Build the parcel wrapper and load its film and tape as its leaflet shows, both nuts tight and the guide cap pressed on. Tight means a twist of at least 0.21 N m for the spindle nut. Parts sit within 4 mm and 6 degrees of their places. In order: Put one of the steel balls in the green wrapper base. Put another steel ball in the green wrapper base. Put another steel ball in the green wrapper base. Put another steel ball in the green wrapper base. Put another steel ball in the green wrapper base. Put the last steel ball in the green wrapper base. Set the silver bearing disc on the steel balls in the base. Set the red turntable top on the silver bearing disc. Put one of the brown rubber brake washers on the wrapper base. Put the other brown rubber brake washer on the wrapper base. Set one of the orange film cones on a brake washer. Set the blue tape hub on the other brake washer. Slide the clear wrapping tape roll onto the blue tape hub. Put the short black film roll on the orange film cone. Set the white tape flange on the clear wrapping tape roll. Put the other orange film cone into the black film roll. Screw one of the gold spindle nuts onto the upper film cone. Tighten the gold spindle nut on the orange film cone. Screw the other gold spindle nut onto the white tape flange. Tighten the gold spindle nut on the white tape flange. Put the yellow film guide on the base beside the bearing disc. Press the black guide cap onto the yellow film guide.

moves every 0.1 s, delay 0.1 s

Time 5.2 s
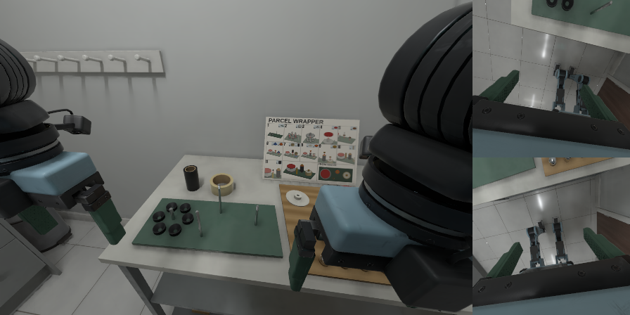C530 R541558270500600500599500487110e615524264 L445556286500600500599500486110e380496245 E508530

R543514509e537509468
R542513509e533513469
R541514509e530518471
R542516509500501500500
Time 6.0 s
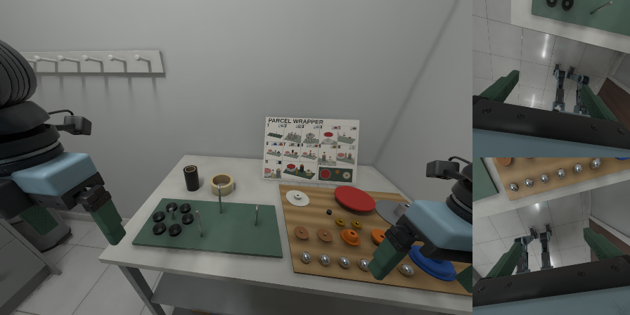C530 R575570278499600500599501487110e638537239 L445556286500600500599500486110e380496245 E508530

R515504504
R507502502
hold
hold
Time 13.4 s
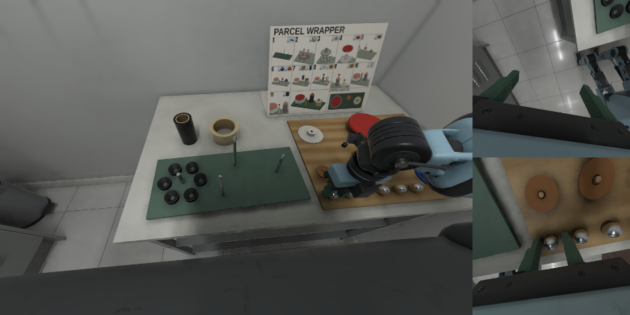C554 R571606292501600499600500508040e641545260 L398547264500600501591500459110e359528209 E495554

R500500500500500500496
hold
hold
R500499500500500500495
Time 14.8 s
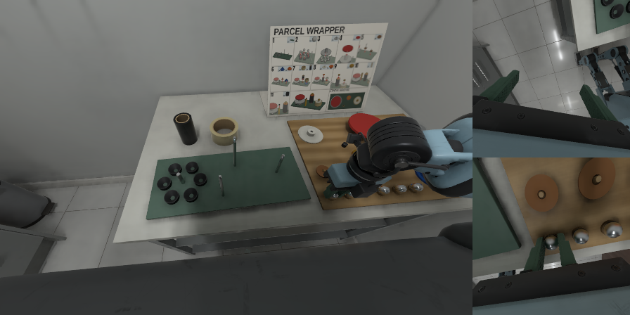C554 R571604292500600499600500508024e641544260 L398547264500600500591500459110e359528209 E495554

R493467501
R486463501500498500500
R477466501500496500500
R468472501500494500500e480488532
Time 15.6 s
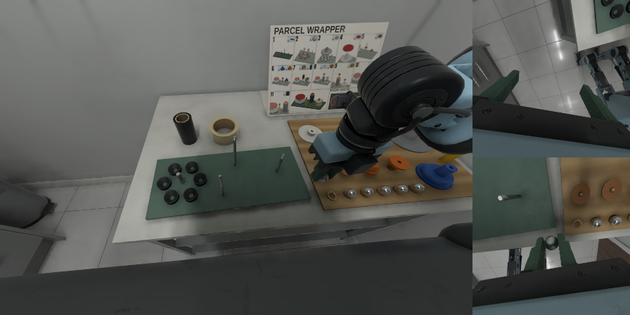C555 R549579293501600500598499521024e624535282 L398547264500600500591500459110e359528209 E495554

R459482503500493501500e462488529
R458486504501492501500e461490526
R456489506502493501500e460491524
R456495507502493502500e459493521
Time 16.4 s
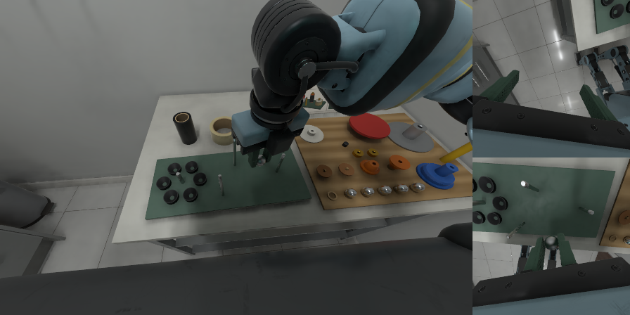C554 R511571298497600505591500541024e589527300 L398546264500600501591501459110e359527208 E495554

R454501510503492501500
R455501510503492501500
R457502510503493502500
R457504511503493502500e464499501
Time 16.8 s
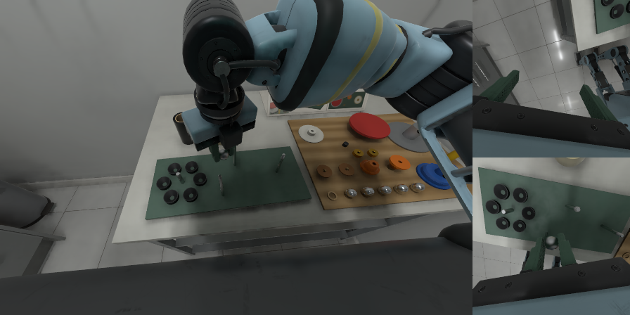C554 R491571302495600508586500552024e571527303 L398546264500600500591501459110e359527208 E495554

R458506512504492502500e465499499
R458507512504492503500
R457509512503492503500
R457511512503491503500
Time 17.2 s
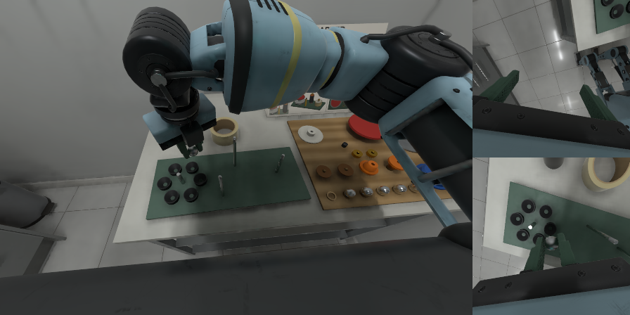C554 R473575307491599512579500561024e555529302 L398547264500600500591500459110e359528209 E495554

R459516511503491503500
R464523511503492502500
R475532509502495502500
R486538506
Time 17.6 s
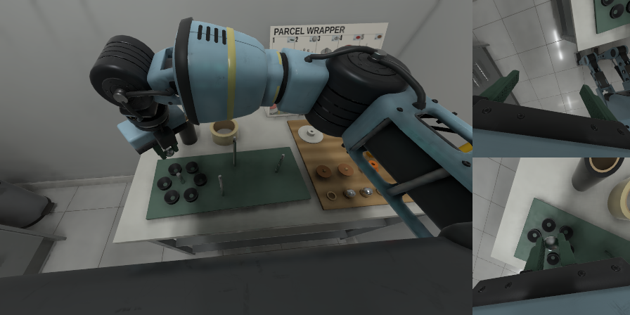C554 R458585311487598514572500570024e542535300 L398547264500600500591500459110e359528209 E495554

R494533503
R499523501
R500511500
hold
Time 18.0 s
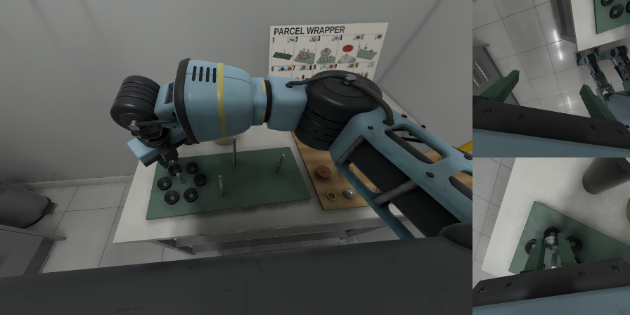C554 R456595312486598514572500570024e541541300 L398547264500600501591500459110e359528209 E495554

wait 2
R501501500
R501503500
R500505500
R500505500
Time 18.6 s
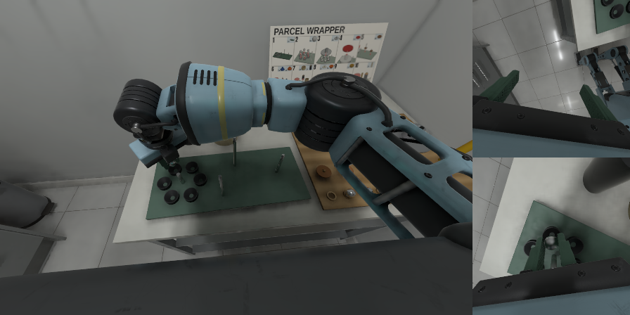C554 R456596312486598514572500570024e541541300 L398547264500600501591500459110e359528209 E495554

R500505500
R500505500
R500506500
R500506500500499499500
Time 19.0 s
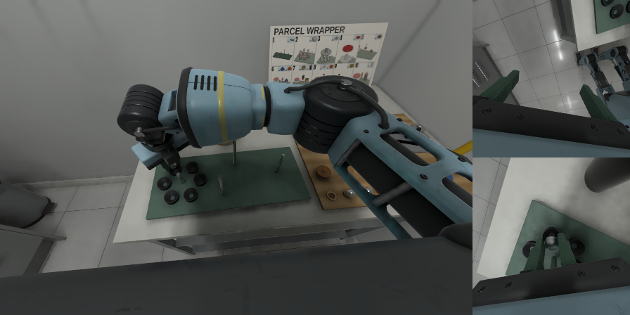C554 R456599312486598514572500570024e541542299 L398547264500600501591500459110e359528209 E495554

R500505500
R500505500500500500500
R501505501
R501503501
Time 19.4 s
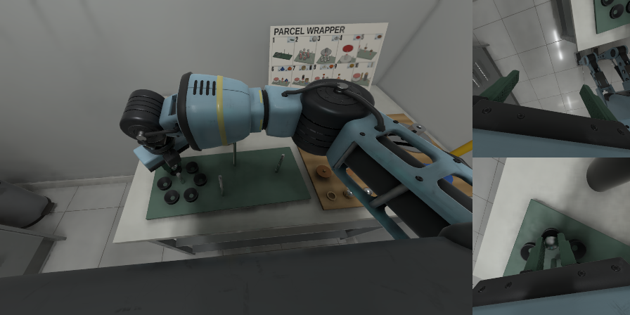C554 R456601312487598514571500570024e541544299 L398547264500600501591500459110e359528209 E495554

R500501500
hold
hold
R500500500500500500514
R500500500500500500509
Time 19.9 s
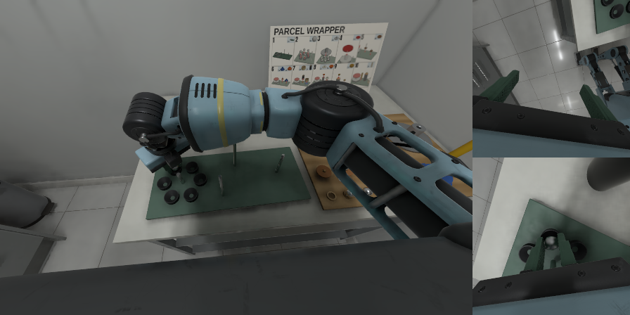C554 R456602312486598514571500570024e541544299 L398547264500600501591500459110e359528209 E495554

hold
hold
hold
hold
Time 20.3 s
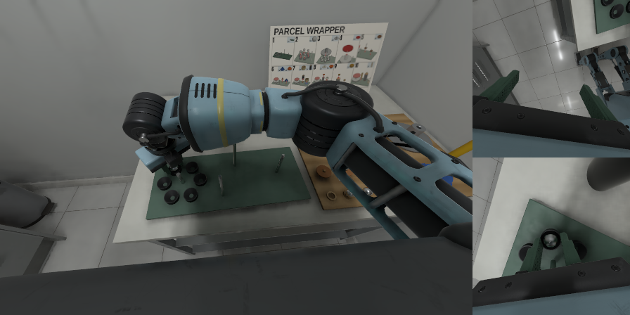C554 R456602312486598514571500570033e541544299 L398547264500600501591500459110e359528209 E495554

R500486500
R500472500
R501460500
R504455500500501499504
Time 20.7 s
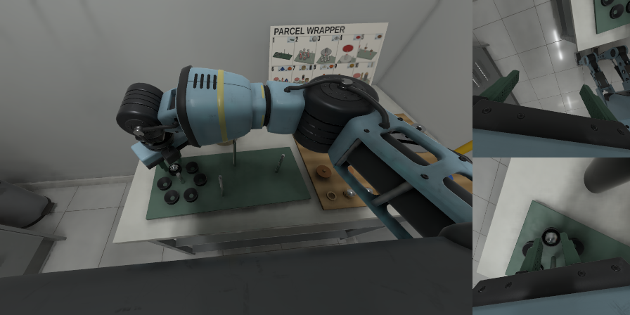C554 R456594312486598514571500570033e541538300 L398547264500600501591500459110e359528209 E495554

R514458497498503498500
R525466492496506497500
R537478489494510496500
R545487486492512494500
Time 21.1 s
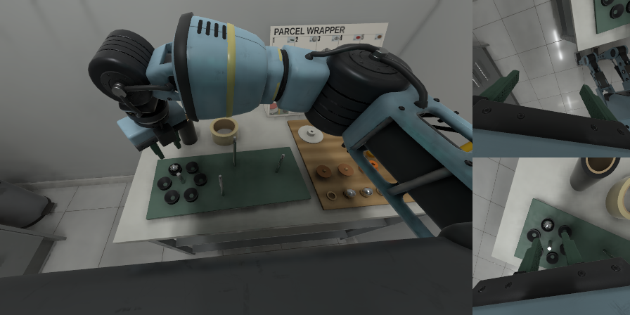C554 R464577310490599511576500565037e548530301 L398547264500600501591500459110e359528209 E495554

R551493485491512493500
R552495484492512494500
R553496484495511496504
R553497485497509498500
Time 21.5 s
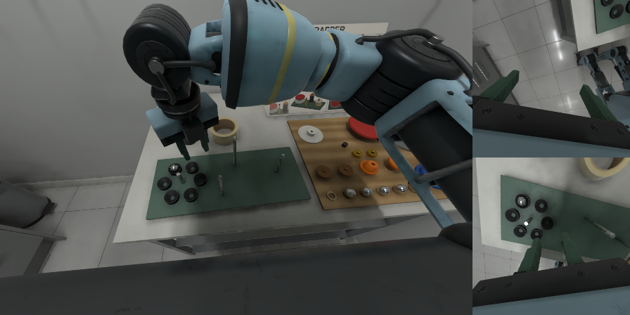C554 R485574303499600501586500551038e565529303 L398547264500600501591500459110e359528209 E495554

R552499486499509499497e550499498
R551500487499508499500e550497494
R552500487499508499500e550500491
R552499489500508500500
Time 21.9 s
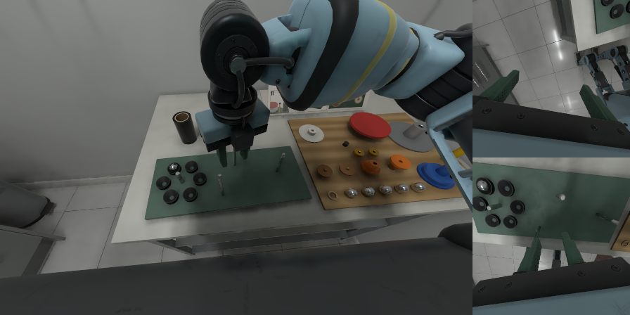C555 R508572298500600500592500540038e587528301 L398546264500600501591500459110e359528208 E495554

R552503490499508499500
R552502491499508499500
R552505492499508500500
R551508494500507500500e550506471
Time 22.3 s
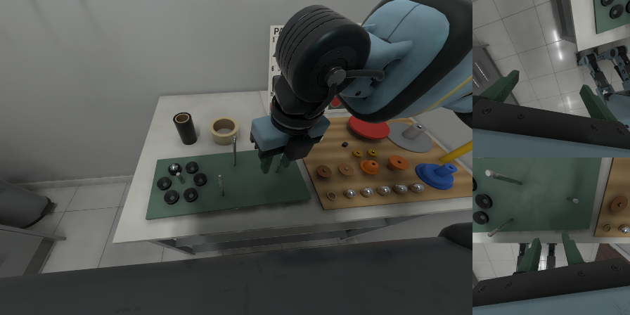C554 R530573293500600500596500529038e609532292 L398547264500600501591500459110e359528208 E495554

R550510497500506499500e549506467
R549511499499506499500
R550514501499505500500
R550517501500505500500
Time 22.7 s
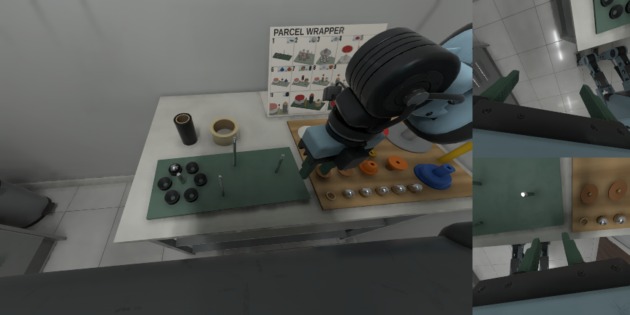C554 R552579293500600499598500519038e629537277 L398548264500600501591500459110e359529209 E495554

R550513501500506499500
R549513501500506499500
R546519502500505500500
R541527502500505500500
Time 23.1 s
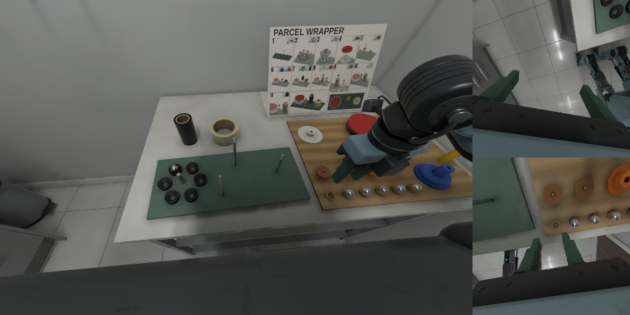C554 R573585293500600500599500511038e643540256 L398548264500600501591500459110e359529209 E495554

R528537501
R515544501
R505538501
R501525500
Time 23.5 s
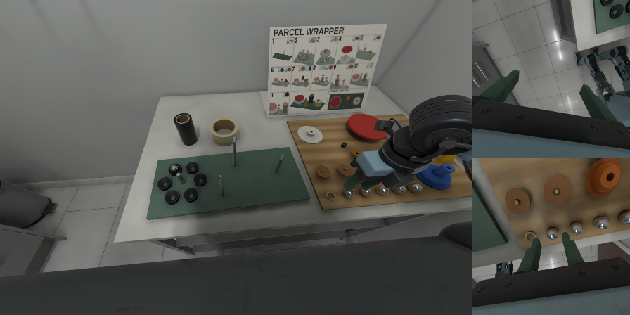C554 R584602294500600499600500508038e646544249 L398548264500600501591500459110e359529209 E495554

R500512500
hold
hold
hold
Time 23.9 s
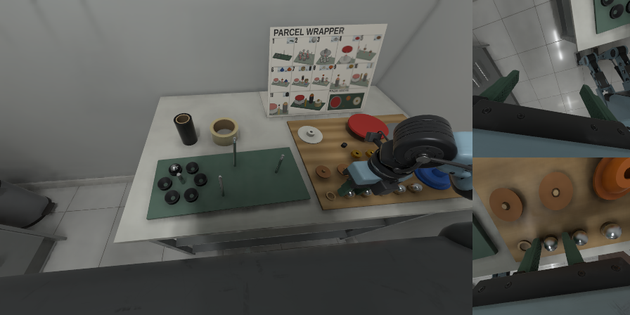C554 R584606294500600499600500508038e646544249 L398548264500600501591500459110e359529209 E495554

R500500500500500500495
hold
R500500500500500500495
hold
R500500500500501500495
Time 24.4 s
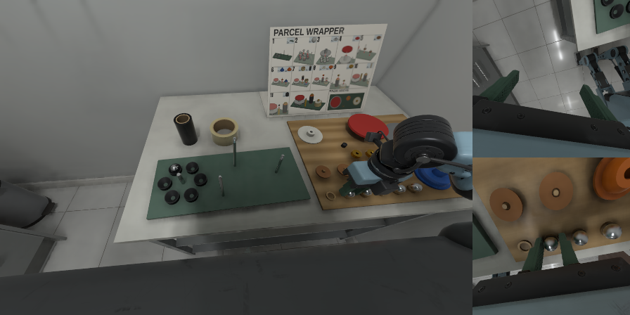C554 R584606294500600499600500508028e646544249 L398548264500600501591500459110e359529209 E495554

hold
R500500500500500500495
hold
R500500500500500500495
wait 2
R500487499
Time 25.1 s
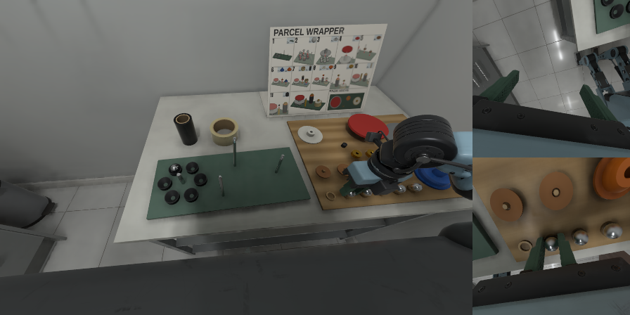C554 R584606294500600499600500507024e646544249 L398548264500600501591500459110e359529209 E495554

R498473499
R489463498500499499500
R478460498500497499500e493490522
R466465500500495500500
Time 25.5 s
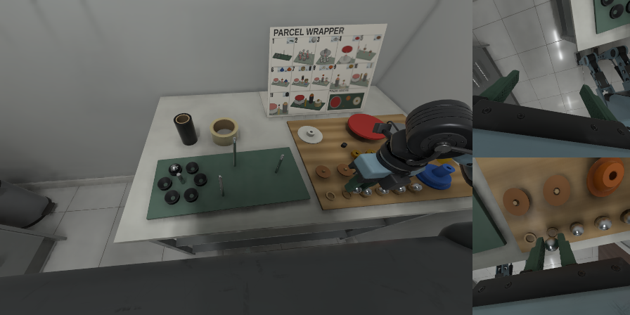C554 R580594293500600500600500508024e644541253 L398548264500600501591501459110e359529209 E495554

R458473501500495500500
R453479500500494500500
R452481500500494500500
R451480500499494500500
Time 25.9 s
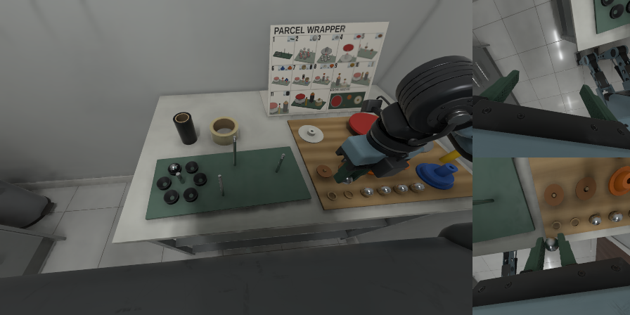C554 R562581293501600500599499517024e633537272 L398546264500600501591501459110e359527208 E495554

R451481500499494501500e460486541
R451483500500494501500e457485537
R451486501501494501500e455487533
R450490502502493501500e453491530
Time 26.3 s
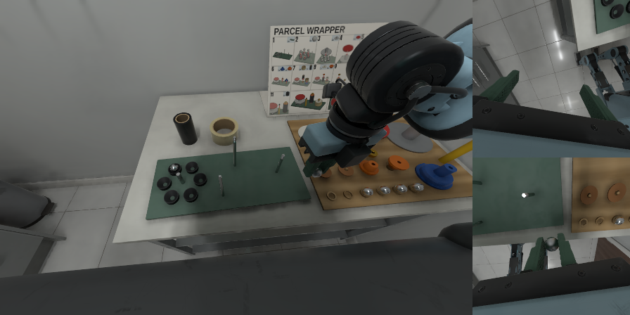C554 R541573293501600500597499525024e614531289 L398547264500600500591500459110e359527208 E495554

R449493504503492502500e453490526
R448497504504491502500
R447498505504491502500
R447499505504491503500
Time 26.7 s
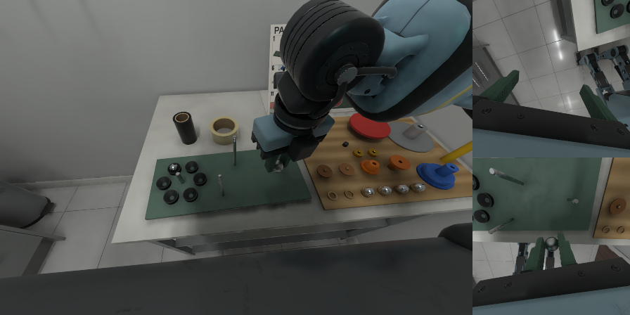C555 R519570294499600504593500537024e593527299 L398546264500600500591501459110e359527208 E495554

R449501504504491503500
R449501504505492503500
R448501504505492502500
R447502505504493502500e453496502
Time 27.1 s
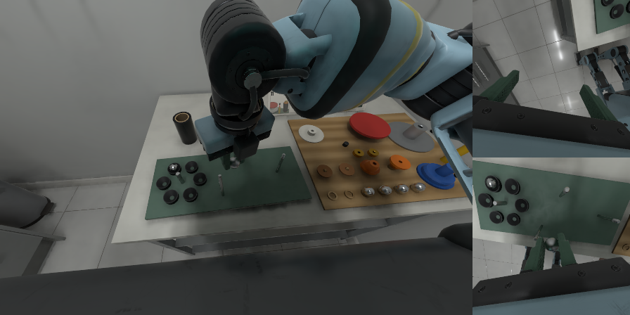C554 R496571296495599510587500549024e572527303 L398546264500600500591501459110e359527208 E495554

R448504505504495503500e455496499 L500500500
R448507505504497503500
R448510506504499503500
R448512506504500503500
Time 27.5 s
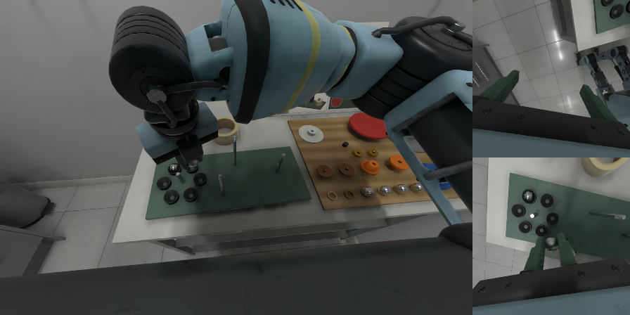C554 R473573298491599515584499554024e552527301 L398546264500600500591501459110e359527208 E495554

R451515505504500503500
R458525504504500503500
R467535503
R481544501
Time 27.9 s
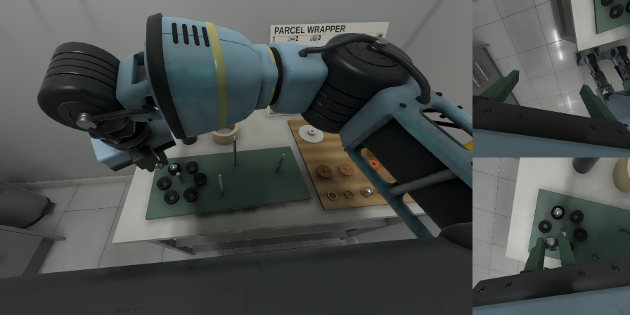C554 R453582299488597520584499554024e535532297 L399546264500600500591501459110e359527208 E495554

R493546500501500501500
R500538501
R502525501
R502513501
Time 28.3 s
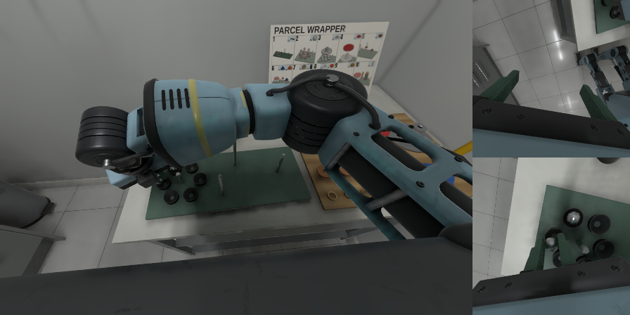C554 R450599299487597521584500554024e534540297 L398546264500600501591500459110e359527208 E495554

hold
hold
hold
hold
R500500500500500500515
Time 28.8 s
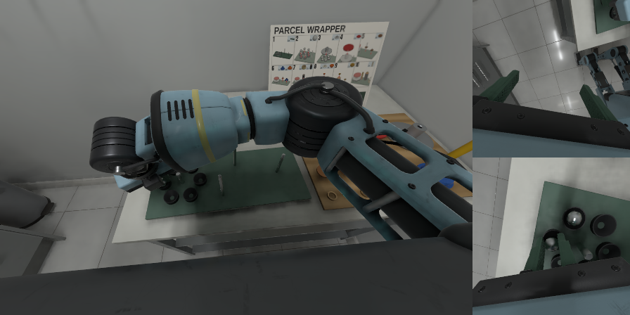C554 R450601300487597521584500554024e534541297 L398546264500600501591500459110e359527208 E495554

R500500500500500500508
hold
hold
hold
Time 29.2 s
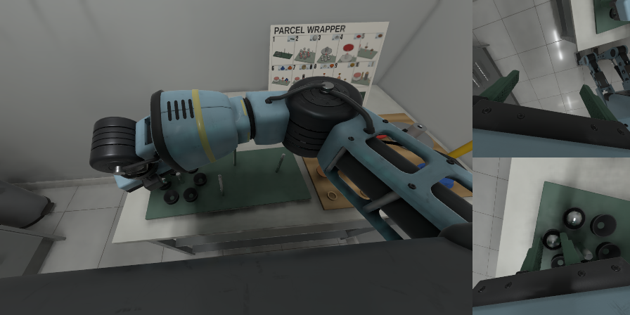C554 R450601300487597521584500554032e534541297 L398546264500600501591500459110e359527208 E495554

hold
hold
R500487500
R500473501
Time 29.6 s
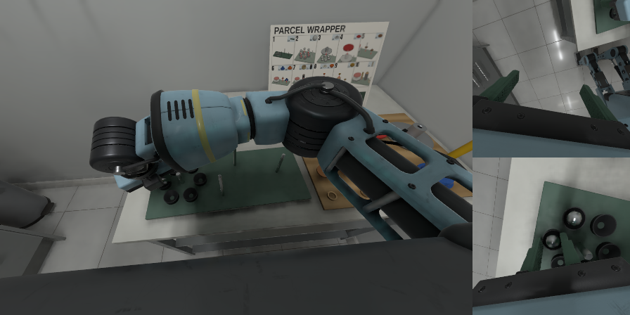C554 R450599300487597521584500554032e534540297 L398546264500600500591500459110e359527208 E495554

R501461501
R504456501499500500504
R515458500497501498500
R527465498495501497500
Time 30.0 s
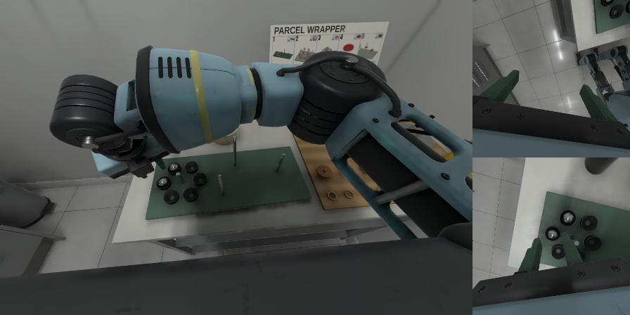C554 R453581300488597519584500554036e537531298 L398546264500600501591500459110e359527208 E495554

R539477496493501496500
R548487496492502494500
R551492495491502494500
R551494494491502494505
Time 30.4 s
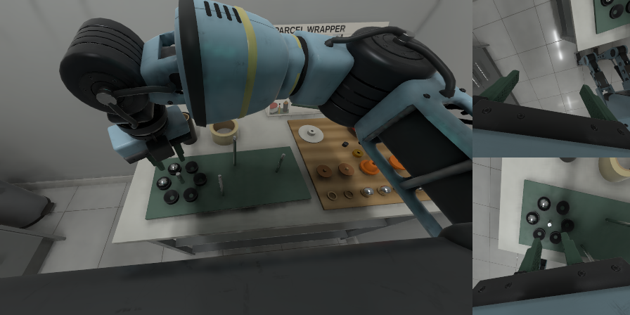C554 R472574298495600508585500552036e551528301 L398546264500600501591500459110e359528208 E495554

R551496493492503495500
R551497494494505496497
R551498495497506498500
R551499496499507499500
